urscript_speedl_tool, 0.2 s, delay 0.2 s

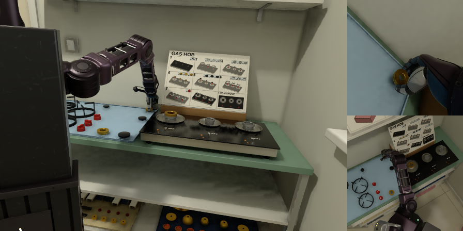R -115 396 1239, 0 100 0, 8 0 100, 36, tips 13 15 104, 20 64 105, 5 62 105, -8 34 53, -18 33 49. Base. Camera 417, 2 33 94, 100 -6 0

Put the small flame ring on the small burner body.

speedl(in_tool([0.002, -0.010, -0.061, 0.00, 0.00, 0.00]), a=5)
rq_move(191)
set_thumb([0.000, 0.006, 0.000])
set_index([-0.005, -0.011, 0.001])
set_middle([0.000, -0.005, 0.000])
set_ring([0.000, 0.000, -0.007])
set_little([-0.003, 0.000, -0.008])
set_base([0.000, 0.000, 0.00])
